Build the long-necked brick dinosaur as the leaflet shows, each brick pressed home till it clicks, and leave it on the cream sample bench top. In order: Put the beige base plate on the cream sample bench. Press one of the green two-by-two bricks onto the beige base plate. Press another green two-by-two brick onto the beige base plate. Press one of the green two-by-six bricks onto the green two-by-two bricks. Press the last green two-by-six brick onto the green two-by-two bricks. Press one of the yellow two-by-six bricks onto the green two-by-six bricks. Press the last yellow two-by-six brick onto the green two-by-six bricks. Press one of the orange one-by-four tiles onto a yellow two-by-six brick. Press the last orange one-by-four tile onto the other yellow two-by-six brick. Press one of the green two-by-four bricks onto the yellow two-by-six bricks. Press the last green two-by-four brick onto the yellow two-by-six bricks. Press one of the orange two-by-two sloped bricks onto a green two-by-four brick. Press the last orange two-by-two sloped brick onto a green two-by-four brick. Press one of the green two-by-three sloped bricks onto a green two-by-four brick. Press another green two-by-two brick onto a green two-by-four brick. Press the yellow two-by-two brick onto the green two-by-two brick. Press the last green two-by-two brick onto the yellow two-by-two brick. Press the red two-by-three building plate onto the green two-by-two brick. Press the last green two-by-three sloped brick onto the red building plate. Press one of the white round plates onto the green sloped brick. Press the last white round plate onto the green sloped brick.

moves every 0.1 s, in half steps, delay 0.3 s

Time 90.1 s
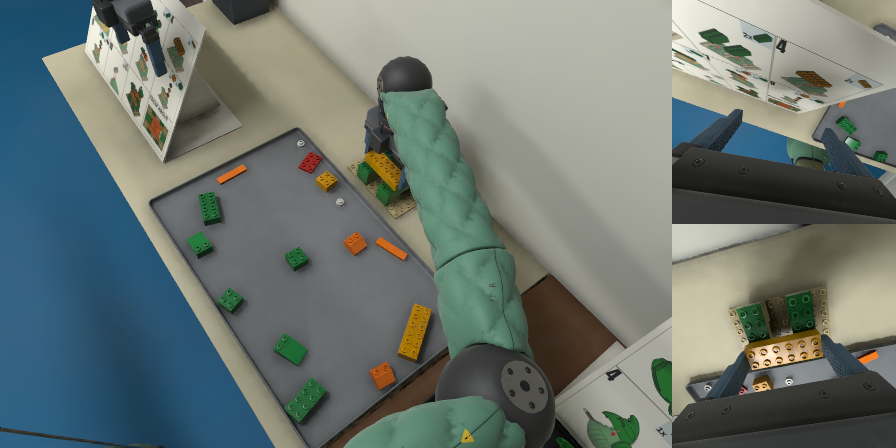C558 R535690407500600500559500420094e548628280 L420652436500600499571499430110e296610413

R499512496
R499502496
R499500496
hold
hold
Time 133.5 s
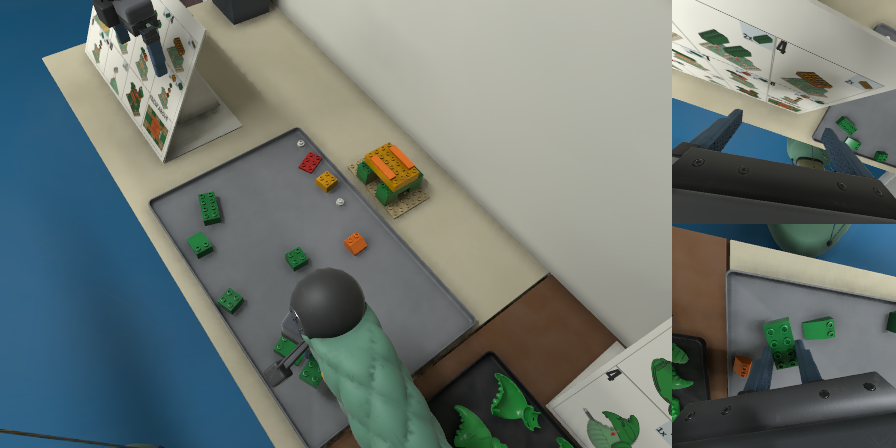C558 R507689313499600500412499548030e561654199 L420653437500600499571499430110e296610413

R538484599502466498500
R539484598502464500500
R540486600502464500500
R539486598502466500500
R540484600502464498500
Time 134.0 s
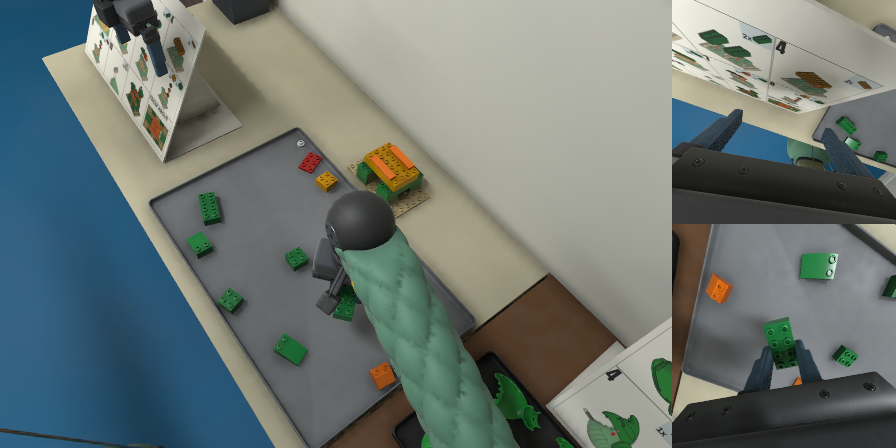C558 R517685339500600500402500519030e562650221 L420653437500600499571499430110e296610413

R540482600502464498500
R538482601502464500500
R538482599502466500500
R540482600502464500500
R539484598502464500500
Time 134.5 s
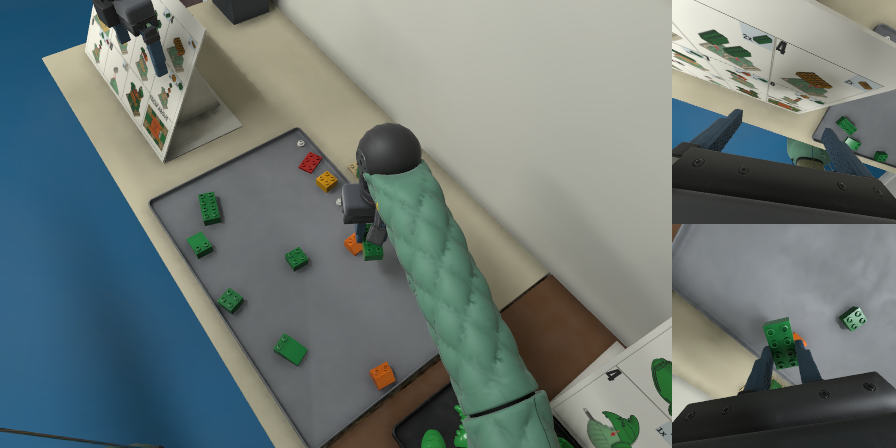C558 R527682365500600499401500487030e561643242 L420653437500600499571499430110e296610413

R540486600502464500500
R539486598502466498500
R539486594502466498500
R529502568502474500500
R518520539502480500500
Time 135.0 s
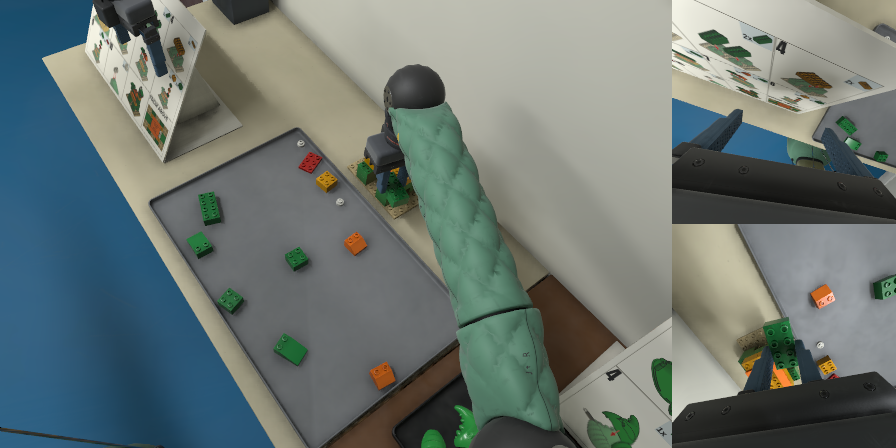C558 R537679391499600499410499457030e555635263 L420653437500600499571499430110e296610413

R509526513
R502516502
hold
hold
hold
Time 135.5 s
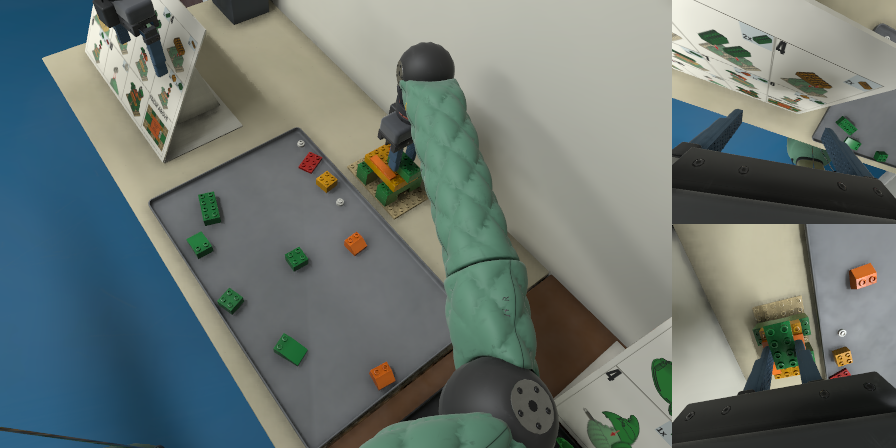C558 R542682404499600500419499442030e549630277 L420653437500600499571499430110e296610413

hold
hold
hold
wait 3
R502500498
R502502498
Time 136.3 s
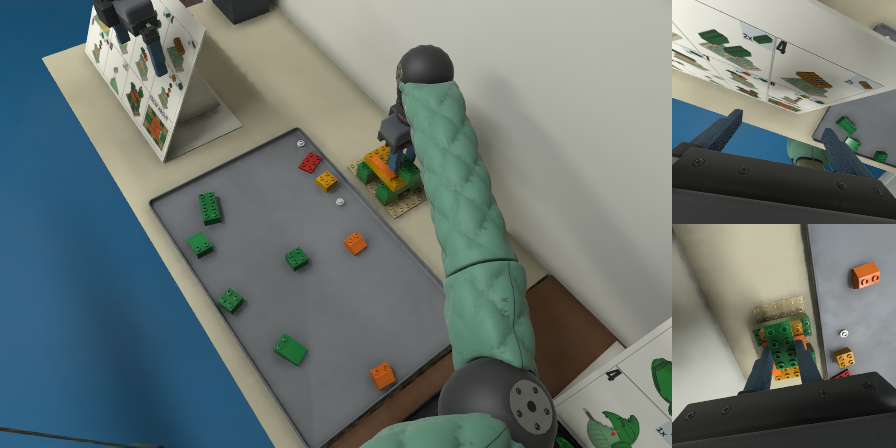C558 R542682405500600500419499442030e549631277 L420653437500600499571499430110e296610413

R501504496
R499502496
R499502496
R500502498
R500502498
R500504498
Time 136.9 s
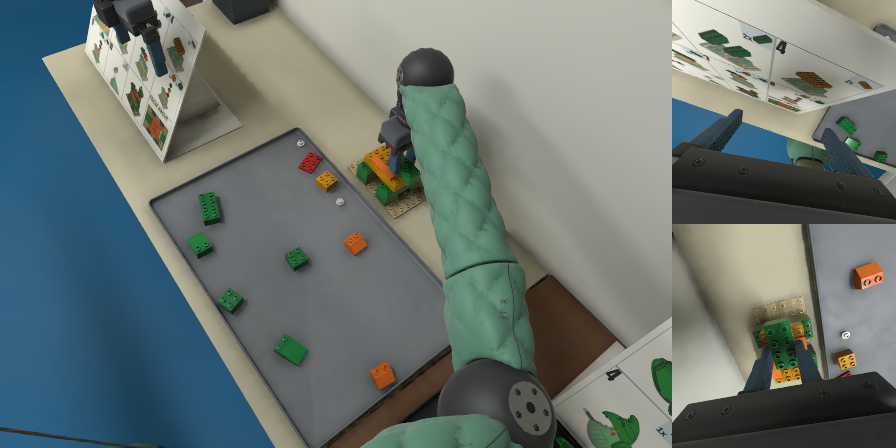C558 R542684404499600500419499442030e549632277 L420653437500600499571499430110e296610413

R500510498
R501518496
R501522496
R501524496
hold
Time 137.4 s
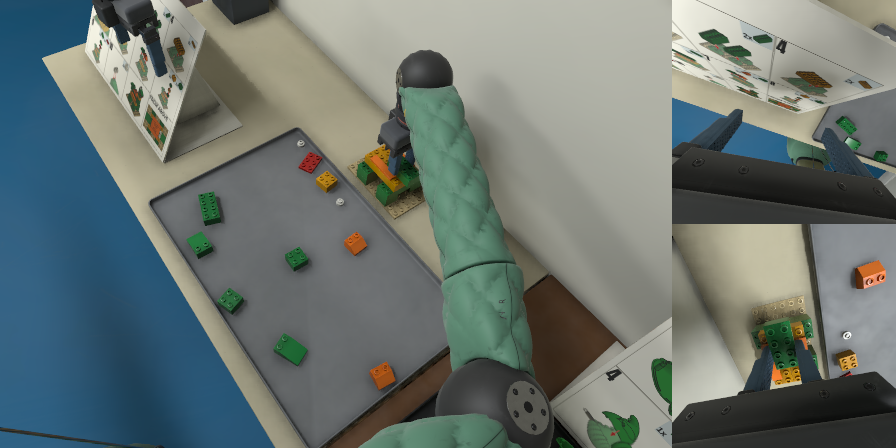C558 R542685405500600500419500442030e549632277 L420652437500600499571499430110e296610413

hold
R501508496
R502500498
R502498498
R499498496
hold
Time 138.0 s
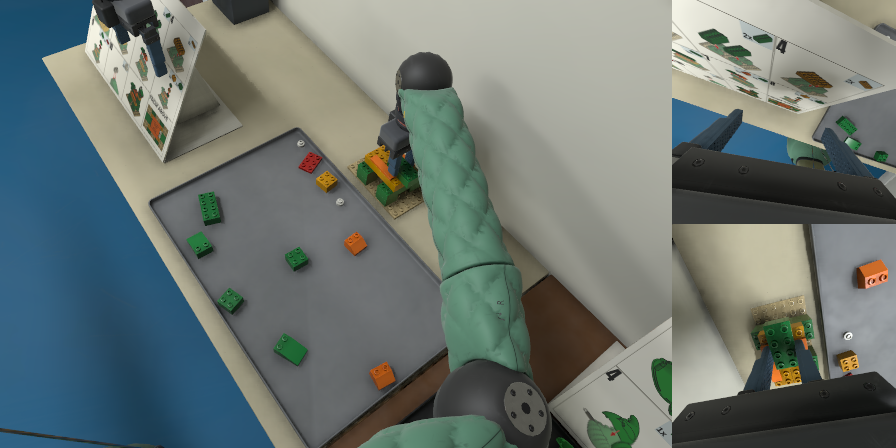C558 R542685405500600500419500442030e548632277 L420653437500600499571499430110e296610413

hold
hold
hold
R499498496500498500516
hold
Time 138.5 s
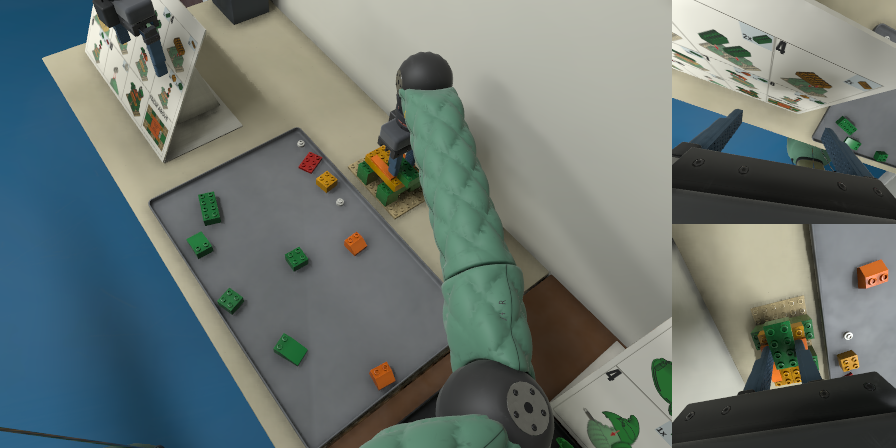C558 R542685405500600500419500442030e549632277 L420653437500600499571499430110e296610413

hold
hold
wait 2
R500474498
R495452497500502500500
R464450491500506500500e492496512
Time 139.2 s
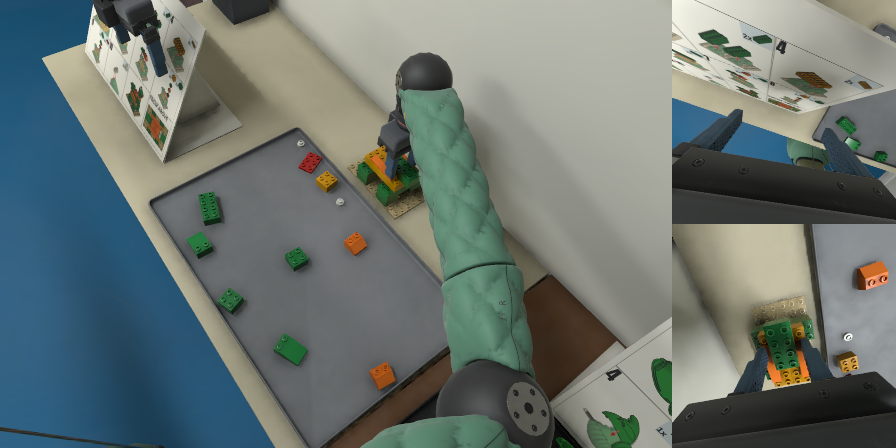C558 R542686404500600500419500441046e549632277 L420653437500600499571499430110e296610413

R427466482500508500500
R397490475500510500500
R391504474500510500500
R387514475500510500500
R387516475500510502500
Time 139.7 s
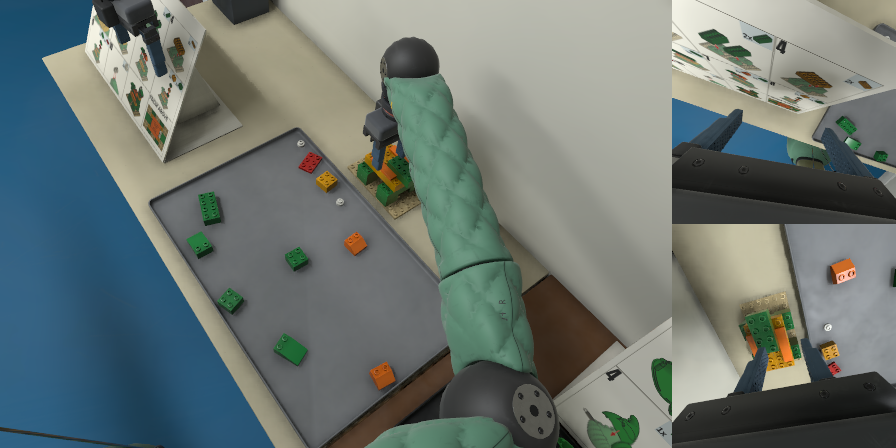C558 R533678402500600500417500444046e549631276 L420653437500600499571499430110e296610413

R391514474500512502500
R391514472498512500500
R389514473498510500500e466538525
R387514475500510500500
R390514477500510502500
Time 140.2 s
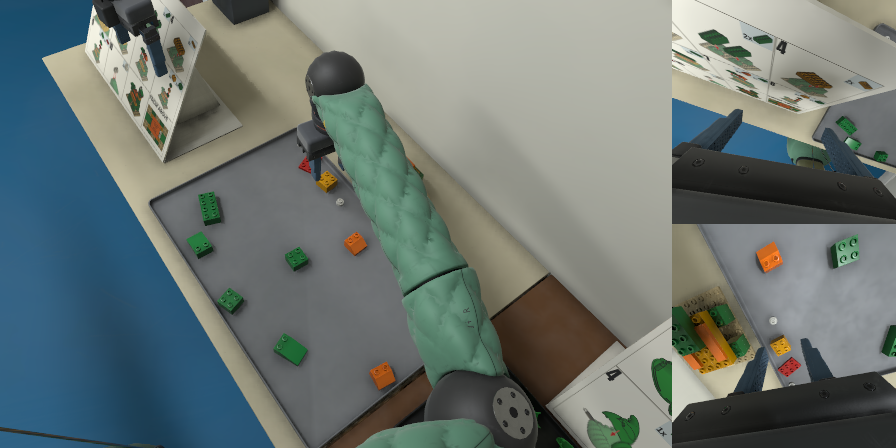C558 R504681397500600501412500453046e547638276 L420653437500600499571499430110e296610413

R387514475500510502500
R387514475500510500500
R387514473500510500500
R387512475500510500500
R397514475500510500500e466502537
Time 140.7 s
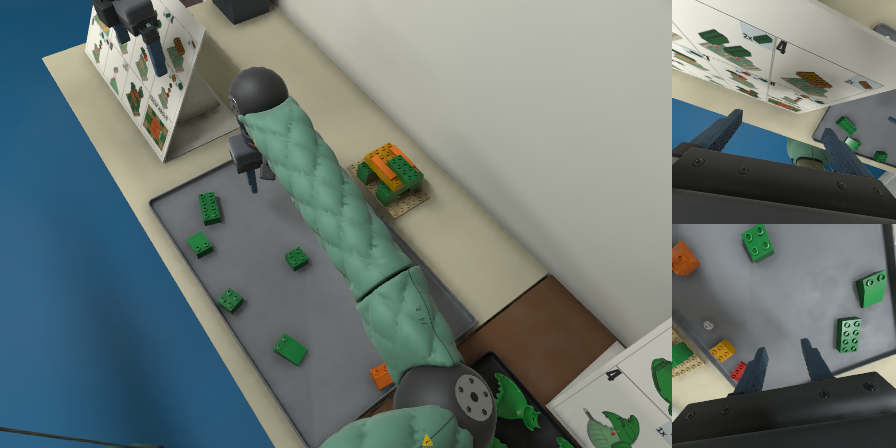C558 R473686390500600500407500462046e538648282 L420653437500600499571499430110e296610413

R423524480500508500500e477494531
R455530488500506502500
R482528493
R495514497
R499506496500500500500
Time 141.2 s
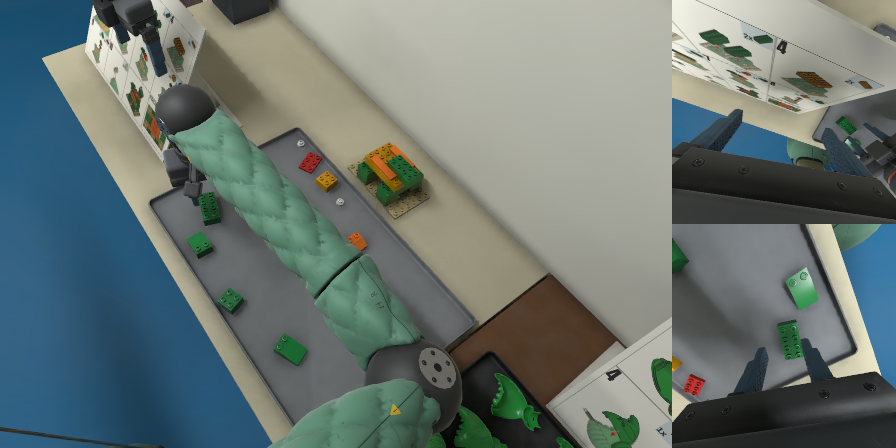C558 R451691386500600500405500469046e532649289 L420653437500600499571499430110e296610413

R499500496
hold
hold
R502508498
R501520496
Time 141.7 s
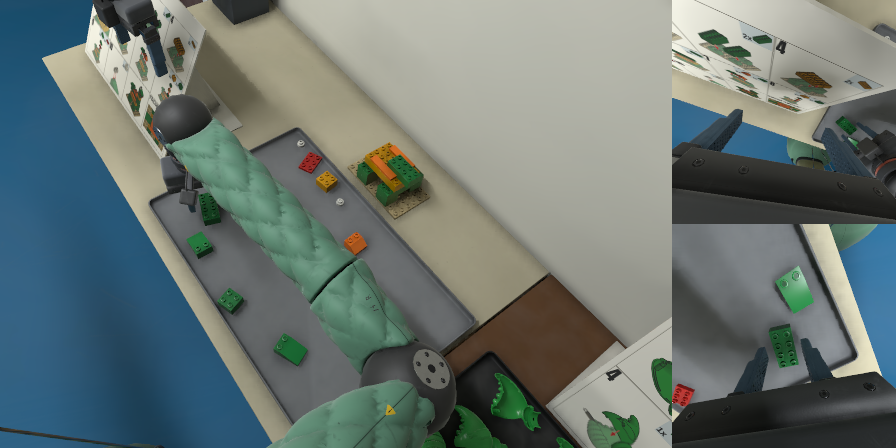C558 R450695385500600500405500470046e531652289 L420653437500600499571499430110e296610413

R501524496
R501518496
R500510498
R500506498
R500500498
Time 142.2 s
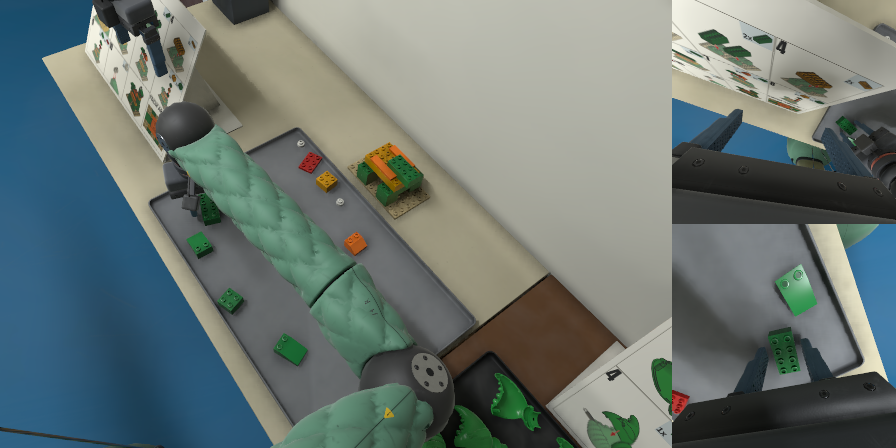C558 R450699385500600500405500470046e530653288 L420653437500600499571499430110e296610413

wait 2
R500496498500500500460
R500496498500500500460
R500496498500500500460
R500498498500500500460
hold
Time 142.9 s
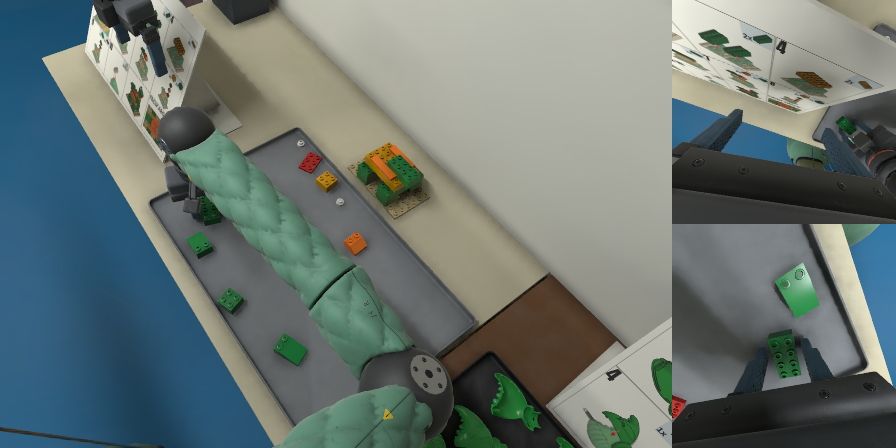C558 R450700385500600500405500470046e530654287 L420653437500600499571499430110e296610413

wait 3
R504474497500498500500
R513450502500496500500
R539436513502492500500
R567444522500490500500
R591456529500490500500
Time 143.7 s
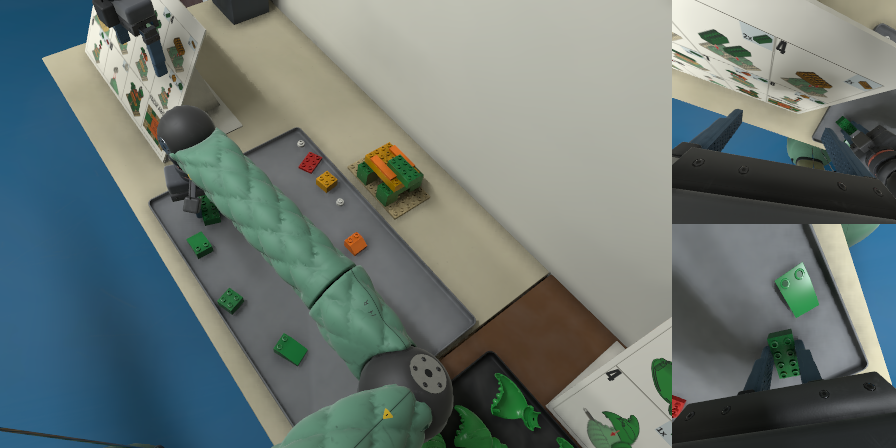C558 R450699385500600500405500469030e530653288 L420653437500600499571499430110e296610413

R600470532500490500500
R602476533500490500500
R600478533500490500500
R600478533502490500500e511480496
R604478533502490500500
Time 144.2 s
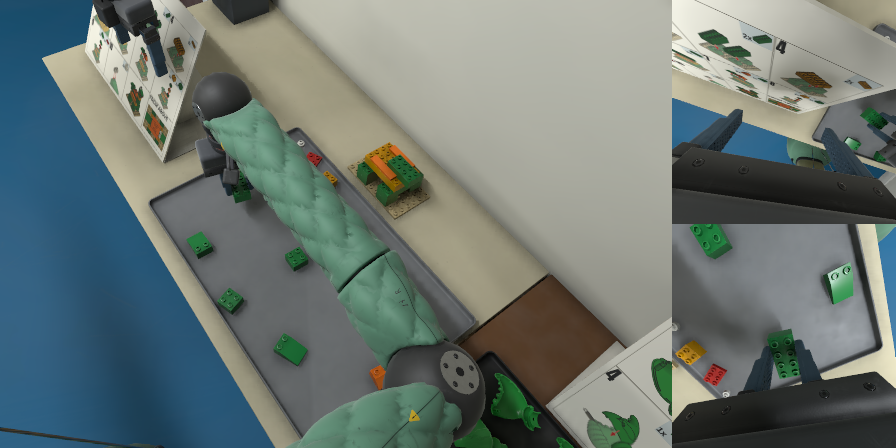C558 R468687391499600500408499462030e537643286 L420653437500600499571499430110e296610413

R604480533502490500500
R607478534502490498500
R605476535500490498500
R603476535500490500500
R602476533502490500500
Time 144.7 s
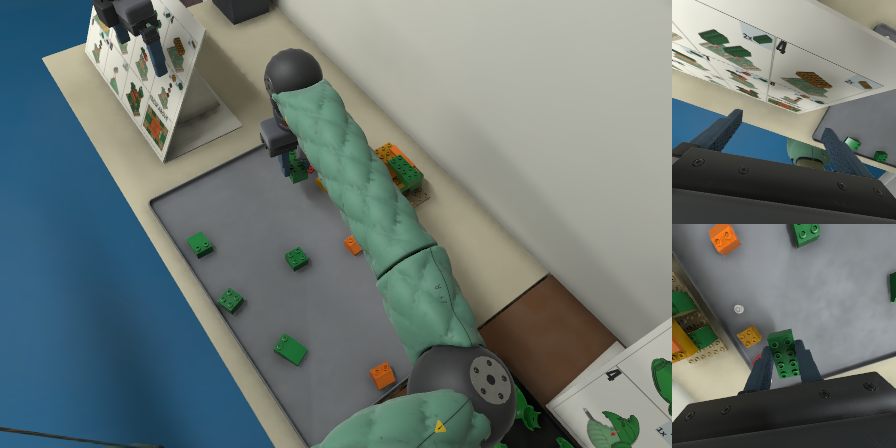C558 R494683401499600500412499453030e543636283 L420653437500600499571499430110e296610413

R602478533502490500500
R603480535502490500500
R594486533500490500500
R563508520500492498500
R528530509502496498500
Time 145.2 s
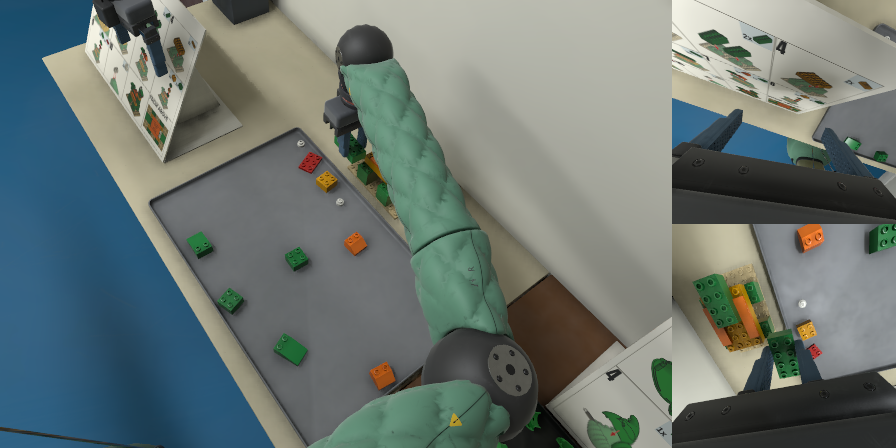C558 R521678410499600500416499446030e545627285 L420653437500600499571499430110e296610413

R506532501
R502520498
hold
hold
R497496496
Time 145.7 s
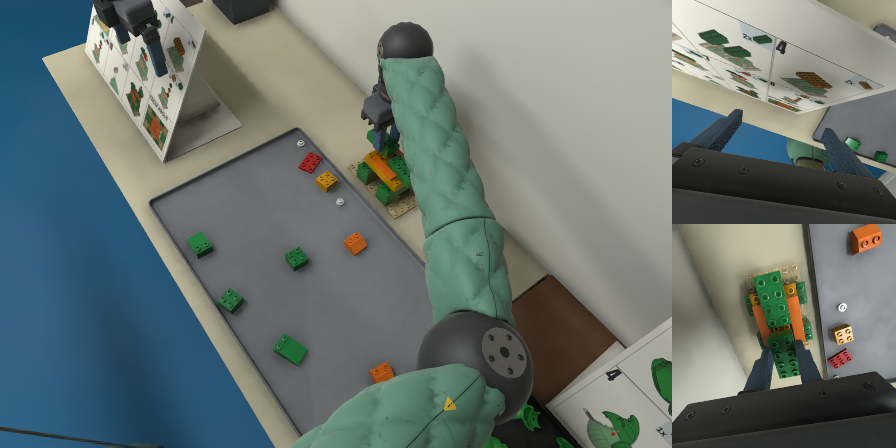C558 R535681415500600500419500441030e543626287 L420653437500600499571499430110e296610413

hold
hold
hold
hold
hold
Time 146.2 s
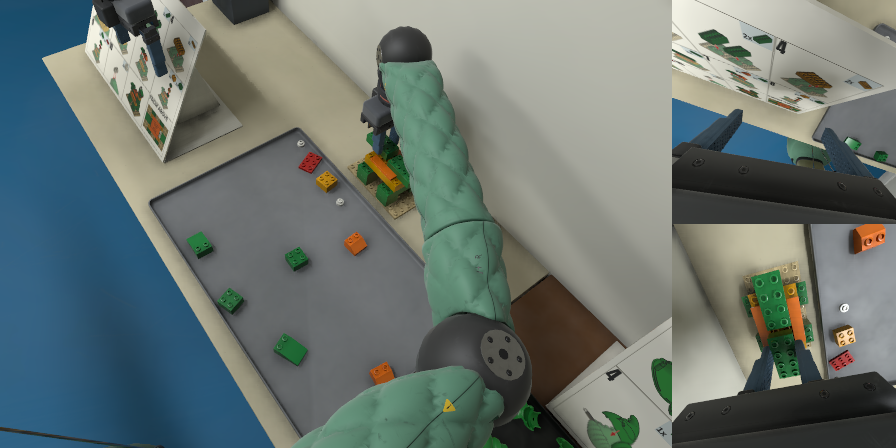C558 R535682415500600500419500441030e543626287 L420653437500600499571499430110e296610413

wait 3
R501500494
R504502489
R504504489
R503502493
R501502496
R499502496
R499504496
R500504498
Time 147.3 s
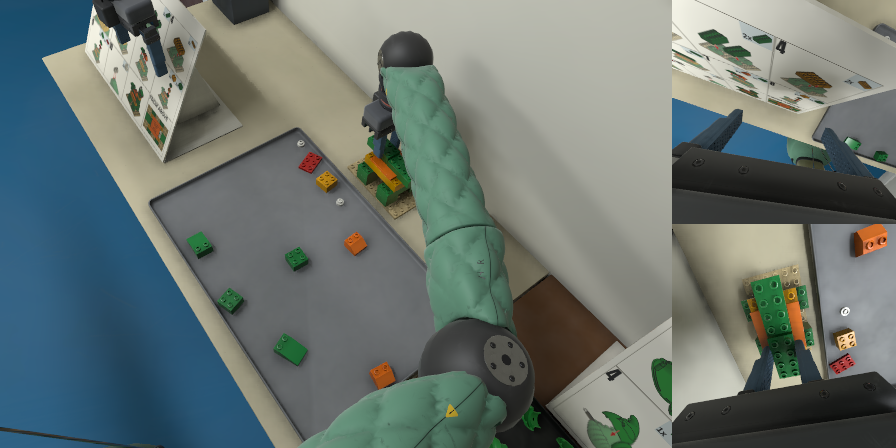C558 R535684414500600500419500441030e544627286 L420653437500600499571499430110e296610413

R500510498
R500518498
R500522498
R500522498
R500520498
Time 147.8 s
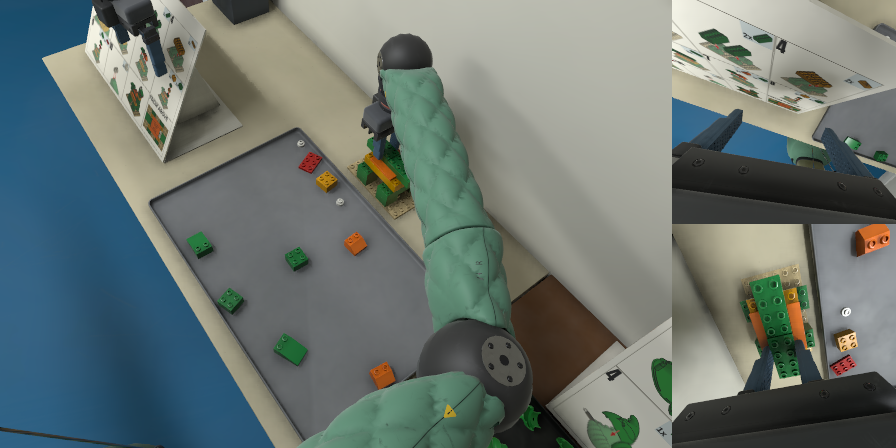C558 R535685414500600500419500441030e543627286 L420652436500600499571499430110e296610413

R500518498
R500510498
R500502498
R500500498
hold
hold
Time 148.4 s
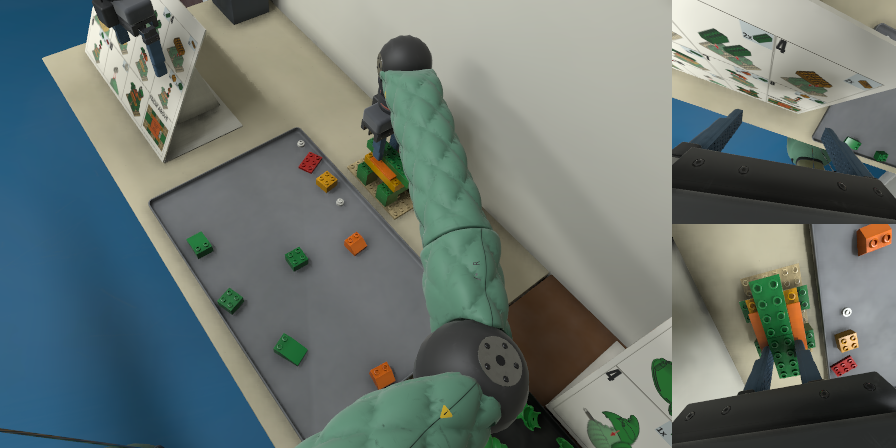C558 R535685414499600500419500441030e543628287 L420653437500600499571499430110e296610413

R499500496500500500516
hold
hold
hold
hold
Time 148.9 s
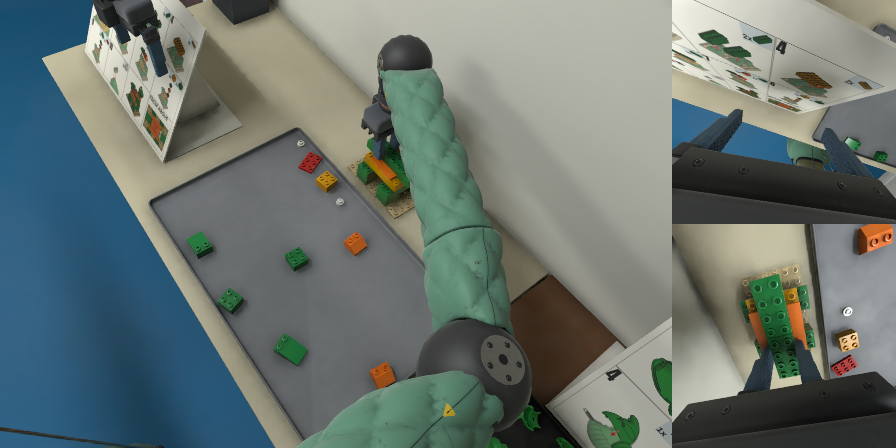C558 R535685414499600500419500441039e543628286 L420653437500600499571499430110e296610413

hold
hold
R499472496e487502517
R496452491e494492511
R486452458500496500500
R476476421
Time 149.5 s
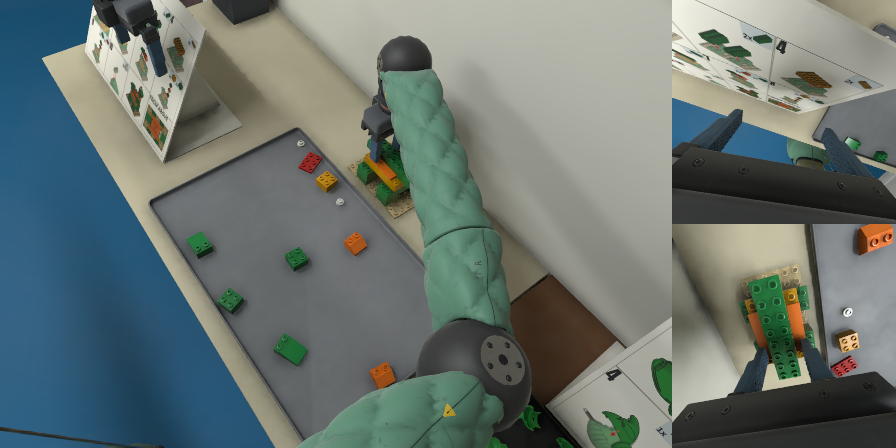C558 R535686414500600500419500441046e543628286 L420653437500600499571499430110e296610413

R470500396500494500500
R464514389500494500500
R461524385498494502500
R464526387498494502500
R466534388
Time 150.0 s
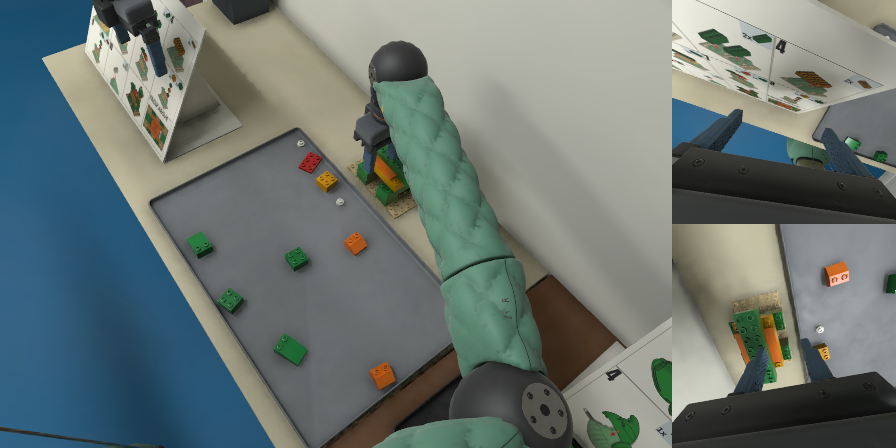C558 R530679399500600501421501438046e551628275 L420652437500600499571499430110e296610413

R468540398498496500500
R478548431498496500500
R487548464
R494536489500498502500
R499520496
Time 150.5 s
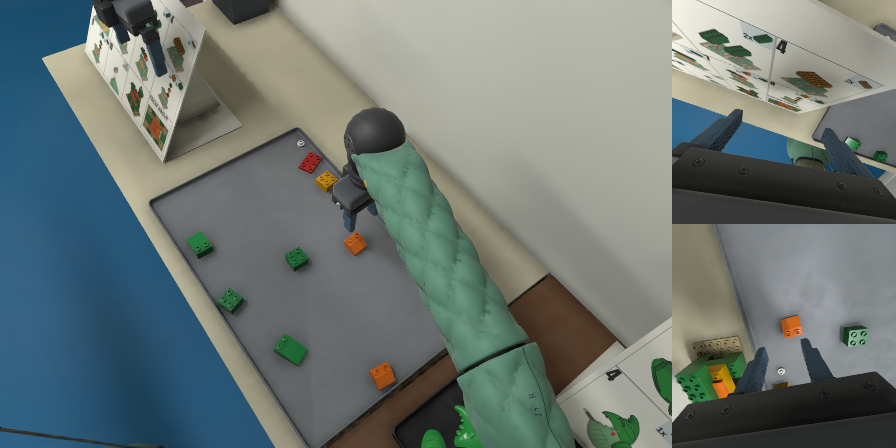C558 R521688372500600500424500435046e560635253 L420652437500600499571499430110e296610413

hold
R499502496
hold
hold
hold
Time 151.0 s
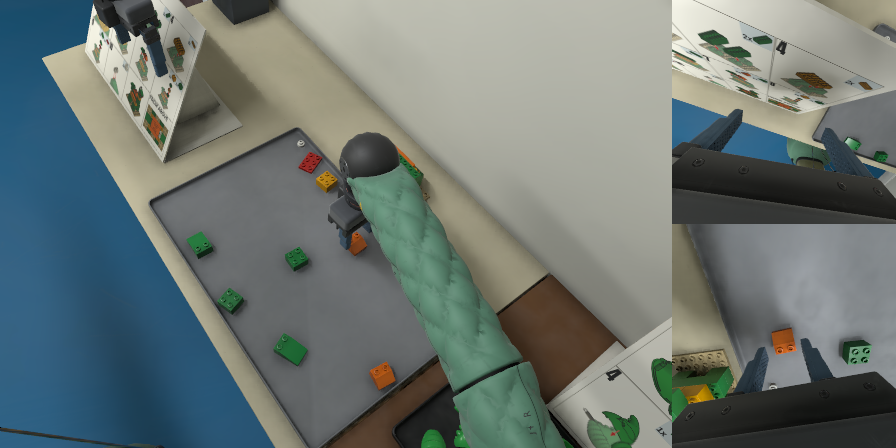C558 R521695370499600500425500434046e560639249 L420653437500600499571499430110e296610413

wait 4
R500510498
R500522498500498500500
R498528498
R498520498
R500514498
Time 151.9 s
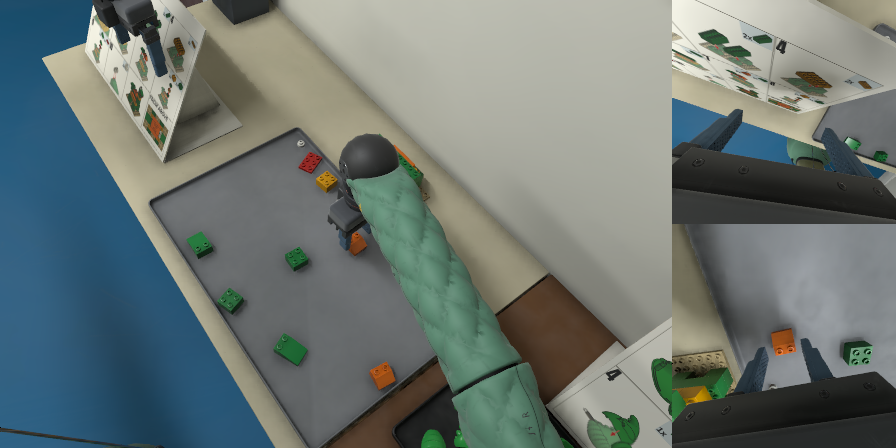C558 R520696370499600500425500434046e560639249 L420653437500600499571499430110e296610413

hold
R500500498
hold
hold
hold
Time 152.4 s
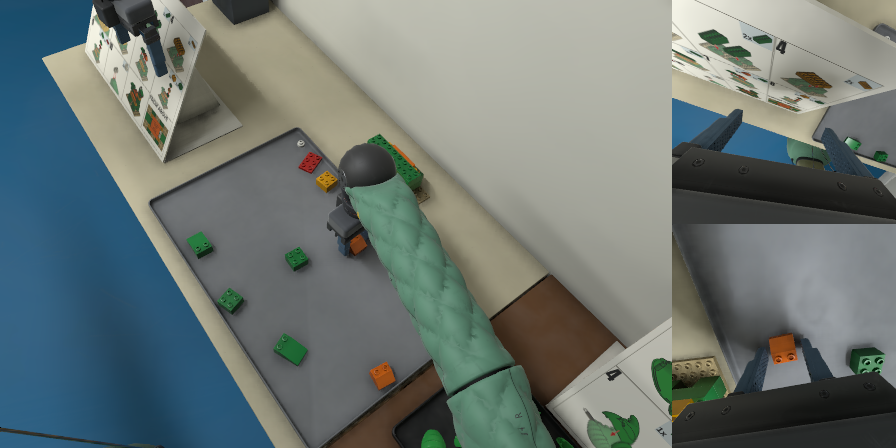C558 R520701370499600500425500434046e559641249 L420653437500600499571499430110e296610413

R502498498500500500460
R502498498500500500460
R499498496500500500460
R499496496500500500464
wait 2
R500498498
hold
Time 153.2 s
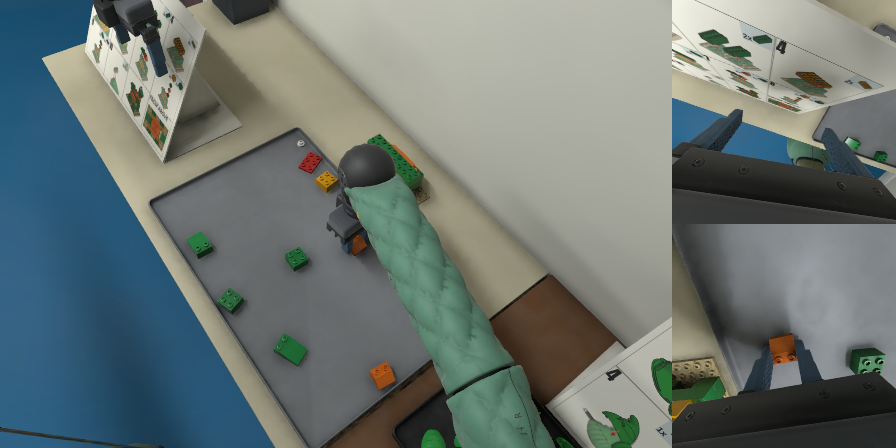C558 R520701370499600500425500434030e559641249 L420653437500600499571499430110e296610413

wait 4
R500474500500502500500
R503450506
R516430528500504500500
R528430550500504500500
R540436572500506500500
R546448581
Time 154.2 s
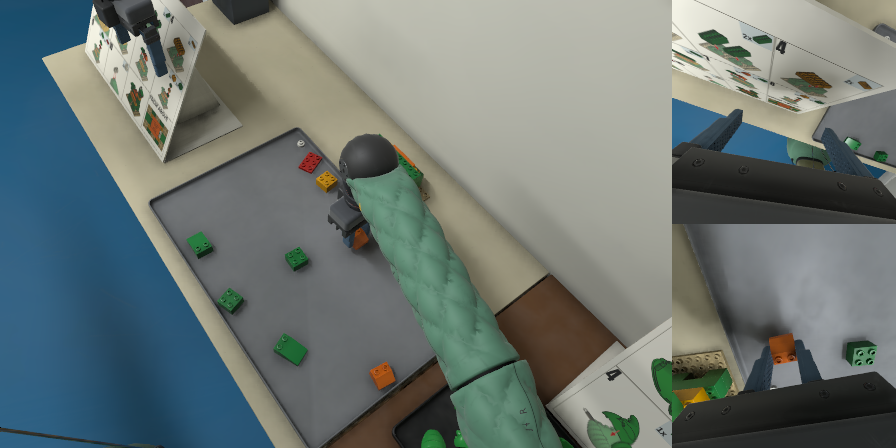C558 R521695371499600500425500434030e559639250 L420653437500600499571499430110e296610413

R549452584502504500500
R549452582502506498500
R548454580502506498500
R546458579502504500500
R534482561502504500500
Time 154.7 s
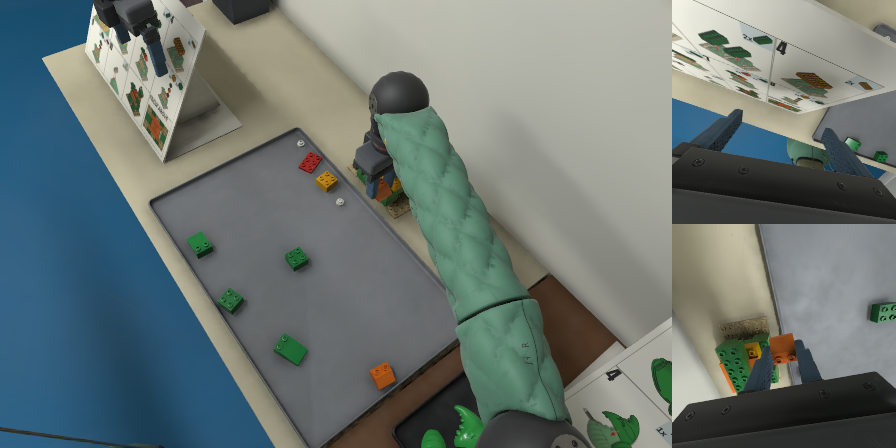C558 R532681391499600499422499438030e556630264 L420653437500600499571499430110e296610413

R521508535
R511518514
R504514501
R500506498
hold
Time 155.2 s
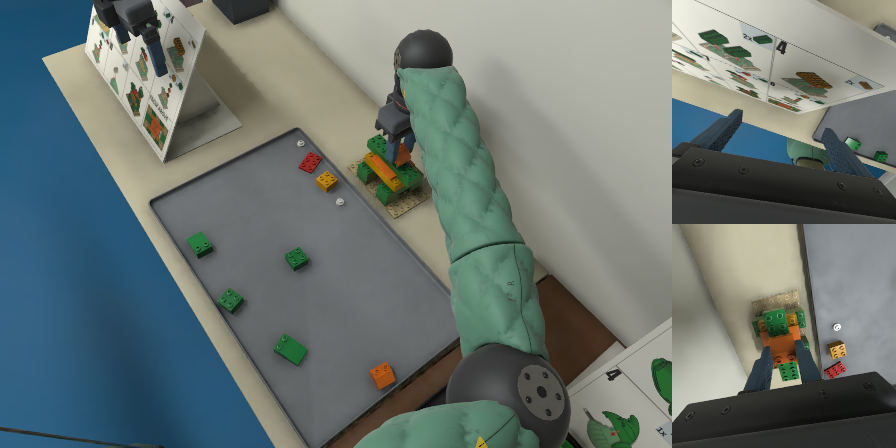C558 R540677406499600500420499441030e550624278 L420653437500600499571499430110e296610413

hold
hold
hold
hold
hold
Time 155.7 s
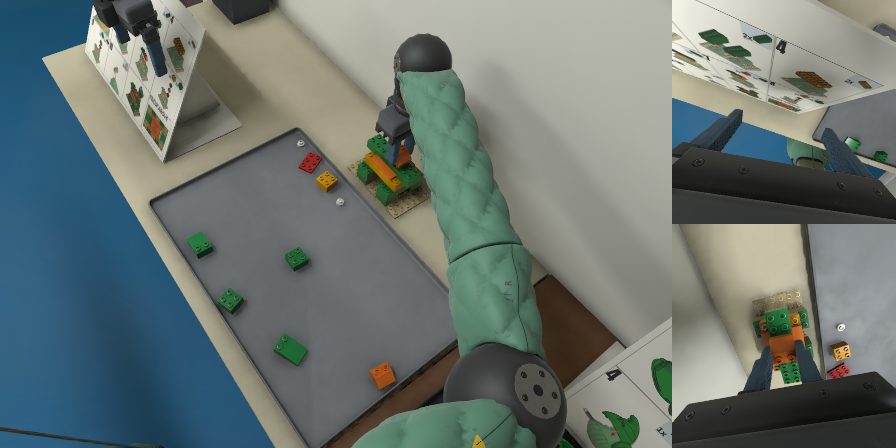C558 R541679407499600500420500440030e549625279 L420653437500600499571499430110e296610413

hold
hold
R499496496
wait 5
R500500498500502500500
R500504498
R500504498
R500502498
R500502498
R499504496
